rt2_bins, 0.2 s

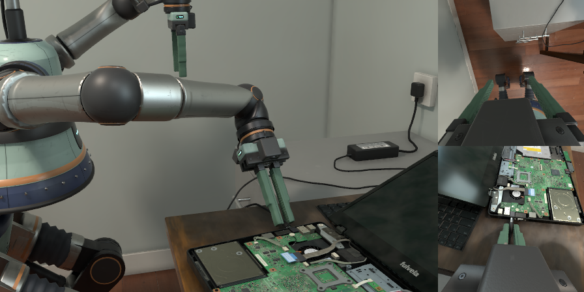R 499 -466 22, 10 -66 -75, -99 -15 0, 10. L 402 19 206, 0 0 -100, 0 -100 0, 80. Camera 236 -1161 394, 21 93 -31, 97 -22 -2

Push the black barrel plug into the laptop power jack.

0 128 127 128 128 128 128 254 128 128 128 128 128 128 0
